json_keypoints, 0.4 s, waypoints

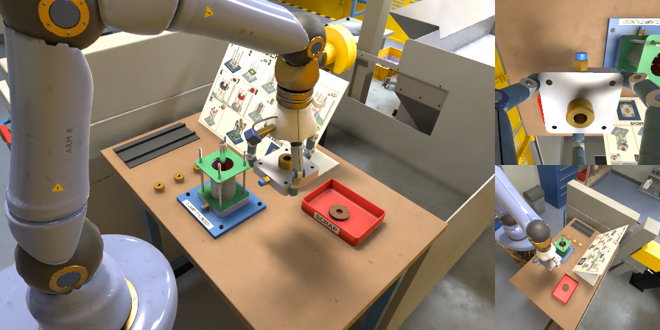R 447 -100 197, 0 0 -100, 59 81 0, 101, tips 0 -56 146, 54 33 146, -48 30 146. Base. Camera 1 -407 646, 57 52 -64, 69 -72 3
{"arm": {"points": [446.4, -100.1, 317.2, 411.3, -149.1, 197.1, 482.5, -51.1, 197.4], "thumb": [0.0, -55.6, 145.9], "index": [54.2, 32.9, 146.4], "middle": [-48.2, 29.8, 146.1]}, "base": [0.0, 0.0, 0.000]}

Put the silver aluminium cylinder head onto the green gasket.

{"arm": {"points": [441.7, -68.9, 345.6, 410.6, -112.8, 225.8, 473.3, -26.3, 225.4], "thumb": [0.0, -26.7, 141.2], "index": [31.6, 12.3, 145.1], "middle": [-28.1, 13.4, 143.6]}, "base": [0.4, 0.4, 0.000]}
